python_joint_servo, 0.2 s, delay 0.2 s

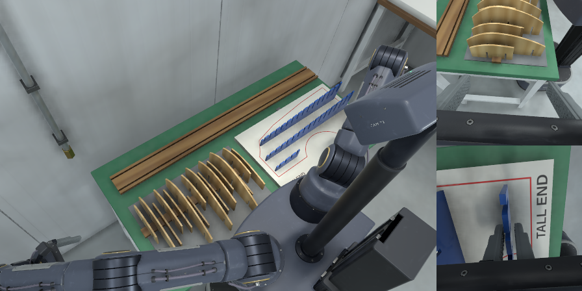R joints 63 38 -21 85 13 40 10, 168 -668 54, 0 0 -100, -99 11 0, 15. L joints 54 49 8 48 10 109 -142, 395 510 211, -9 -76 -64, -99 11 0, 110. Torso joints 506. Base. Camera -22 465 1191, 37 -42 -83, -69 -72 5
right.servo_j([1.105, 0.664, -0.361, 1.476, 0.234, 0.697, 0.171])
right.gripper.move(0.015)
left.servo_j([0.951, 0.854, 0.138, 0.833, 0.176, 1.906, -2.479])
left.gripper.move(0.110)
torso.move(0.506)
base.move(0.000, 0.000, 0.000)

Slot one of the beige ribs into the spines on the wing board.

right.servo_j([1.103, 0.665, -0.362, 1.475, 0.234, 0.696, 0.174])
right.gripper.move(0.030)
